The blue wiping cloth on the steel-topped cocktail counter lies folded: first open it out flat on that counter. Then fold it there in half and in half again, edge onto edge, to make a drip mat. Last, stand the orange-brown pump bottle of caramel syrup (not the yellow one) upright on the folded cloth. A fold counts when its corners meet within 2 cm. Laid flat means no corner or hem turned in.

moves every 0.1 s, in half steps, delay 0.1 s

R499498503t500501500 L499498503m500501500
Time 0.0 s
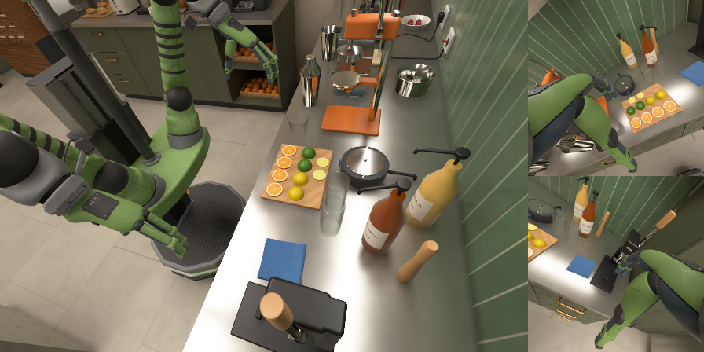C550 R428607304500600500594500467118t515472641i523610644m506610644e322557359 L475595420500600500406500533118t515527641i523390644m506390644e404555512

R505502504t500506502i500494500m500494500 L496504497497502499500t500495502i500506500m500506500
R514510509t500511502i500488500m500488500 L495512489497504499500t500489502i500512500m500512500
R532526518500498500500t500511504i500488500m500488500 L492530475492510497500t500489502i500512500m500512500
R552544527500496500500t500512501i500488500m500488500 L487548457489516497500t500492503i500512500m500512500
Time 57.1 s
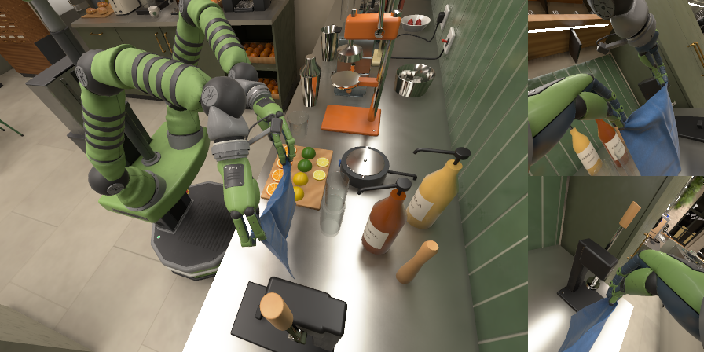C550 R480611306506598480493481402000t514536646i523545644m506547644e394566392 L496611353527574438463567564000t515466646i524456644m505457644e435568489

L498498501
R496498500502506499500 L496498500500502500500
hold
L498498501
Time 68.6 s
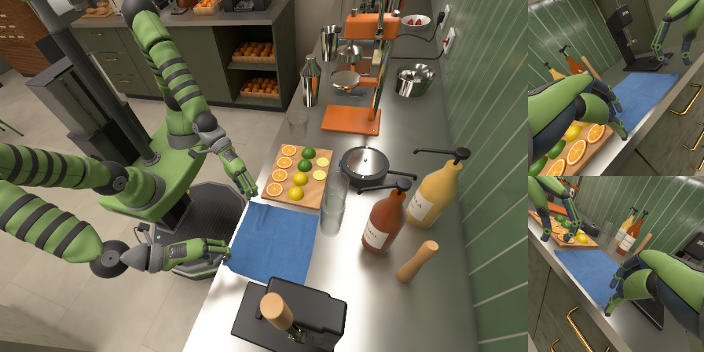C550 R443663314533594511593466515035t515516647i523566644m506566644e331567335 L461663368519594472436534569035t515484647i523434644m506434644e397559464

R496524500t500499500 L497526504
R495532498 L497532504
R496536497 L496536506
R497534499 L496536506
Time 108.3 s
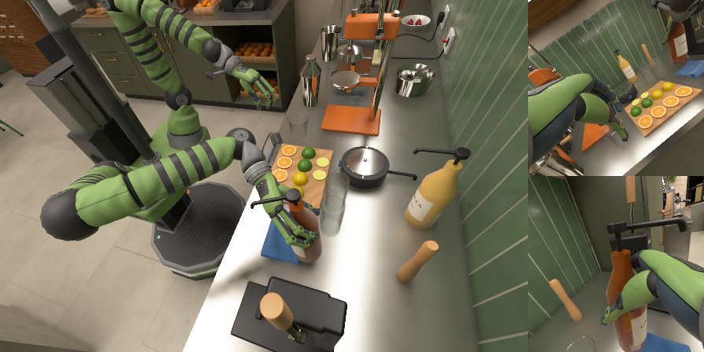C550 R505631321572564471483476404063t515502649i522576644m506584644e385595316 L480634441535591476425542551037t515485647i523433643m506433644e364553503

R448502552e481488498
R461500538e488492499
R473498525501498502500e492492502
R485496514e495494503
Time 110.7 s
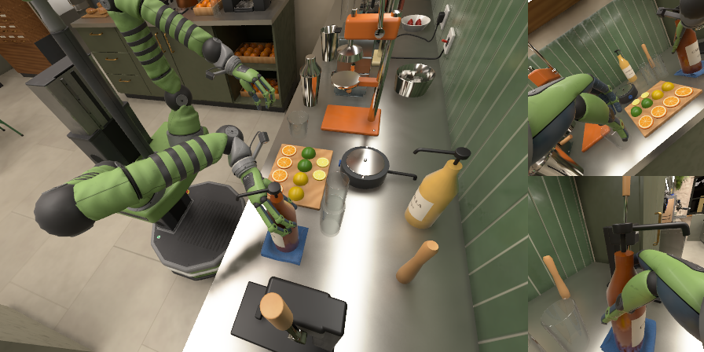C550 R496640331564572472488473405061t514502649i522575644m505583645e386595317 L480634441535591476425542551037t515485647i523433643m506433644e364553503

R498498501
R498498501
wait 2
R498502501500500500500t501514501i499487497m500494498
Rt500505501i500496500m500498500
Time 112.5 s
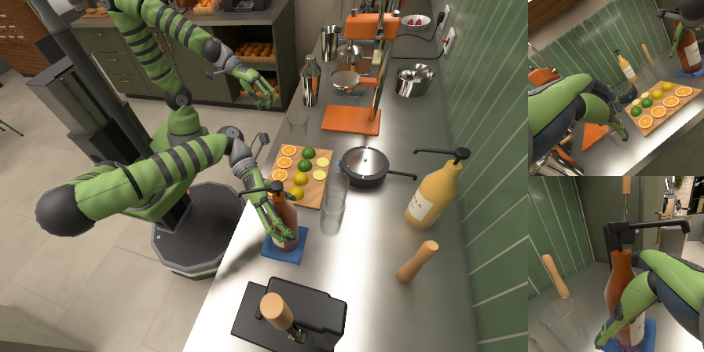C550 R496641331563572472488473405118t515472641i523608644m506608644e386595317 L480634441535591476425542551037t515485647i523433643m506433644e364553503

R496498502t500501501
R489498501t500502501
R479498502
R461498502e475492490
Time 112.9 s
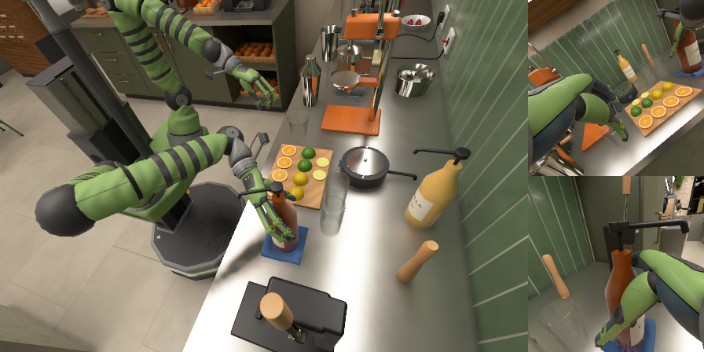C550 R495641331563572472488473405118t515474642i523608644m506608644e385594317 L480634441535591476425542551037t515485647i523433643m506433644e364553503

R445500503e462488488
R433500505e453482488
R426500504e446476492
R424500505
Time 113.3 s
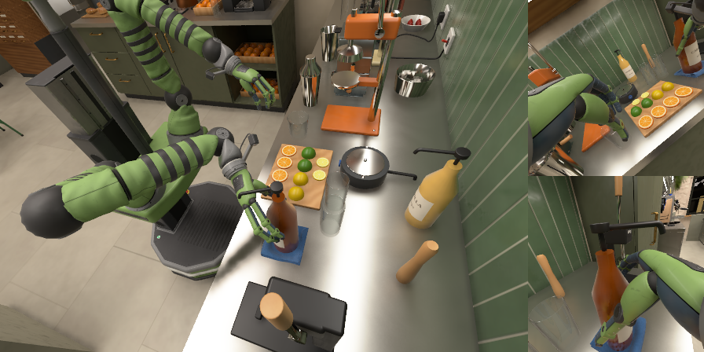C550 R486641331563572472488473405118t515474642i523608644m506608644e378592315 L480635441535591476425542551037t515485647i523433643m506433644e364553503

R424502505
R426502504
R423500504e435472500
R417494500500496500500e417470500
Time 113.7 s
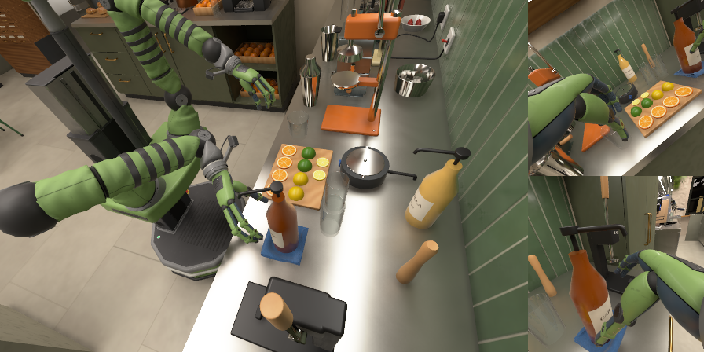C550 R474642332564572472488473405118t515474642i523608644m506608644e367586315 L480634441535591476425542551037t515485647i523433643m506433644e364553503

R410490499501490502500e396472499
R409486497501486502500e384484490
R411486498501482502500e382502480
R422486497500484500500e393516476
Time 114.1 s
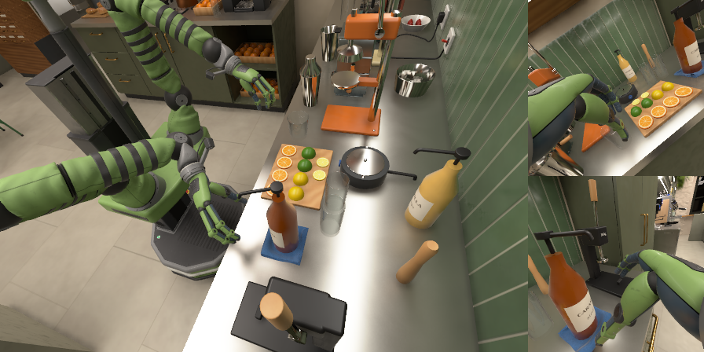C550 R459640332565572476494473404118t515474642i523608644m506608644e349583314 L480634441535591476425542551037t515485647i523433643m506433644e365553503

R437486496500486500500e414524477
R458490497e442522483
R479494499498496501500
hold
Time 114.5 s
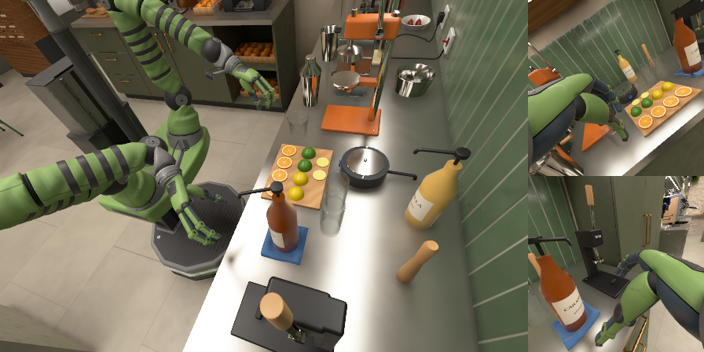C550 R449639332566572481501473404118t515474642i523608644m506608644e338586311 L480634441535591476425542551037t515485647i523433643m506433644e364553503

hold
L499498503
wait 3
R499498503
R500498504
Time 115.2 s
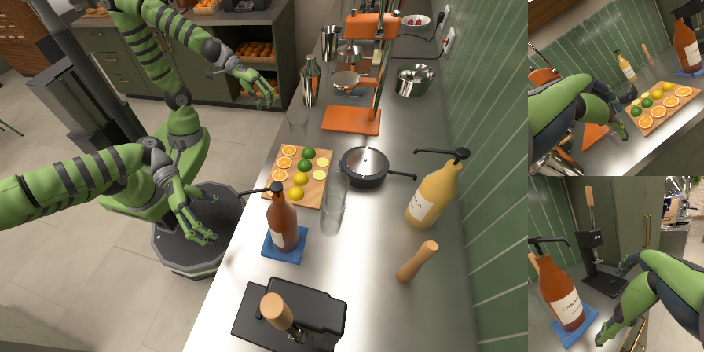C550 R448639332566572480502472404118t515474642i523608644m506608644e337587311 L480634441535591476425542551037t515485647i523433643m506433644e364553504

hold
hold
hold
hold
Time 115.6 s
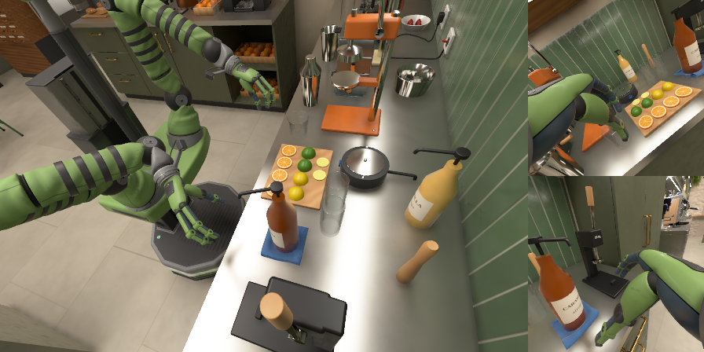C550 R449639332566572480502472404118t515474642i523608644m506608644e337586311 L480634442535591476425542551037t515485647i523433643m506433644e364553504

hold
hold
hold
hold
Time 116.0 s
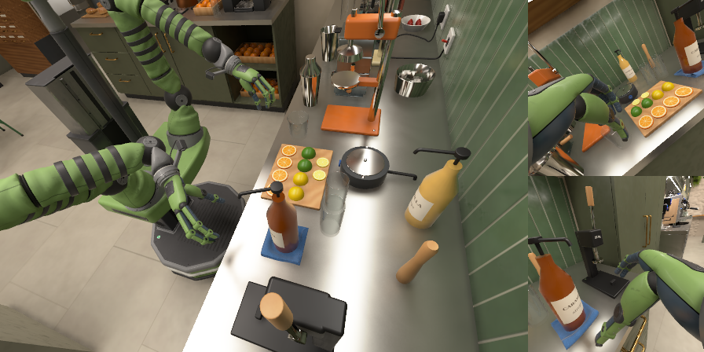C550 R449639332566572480502472404118t515474642i523608644m506608644e337586311 L480634442535591476425542551037t515485647i523433643m506433644e364553504

hold
hold
hold
hold
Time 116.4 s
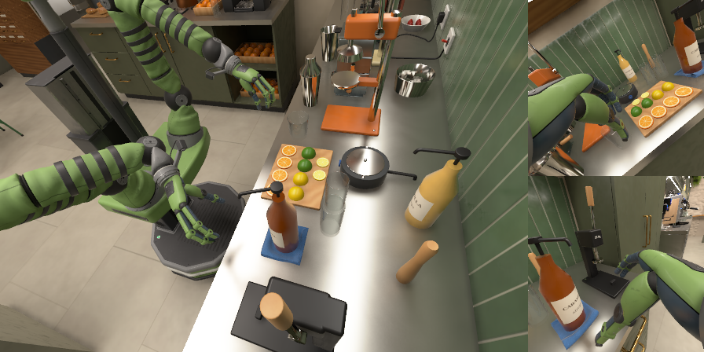C550 R449639332566572480502472404118t515474642i523608644m506608644e337586311 L480634442535591476425542551037t515485647i523433643m506433644e364553504

done
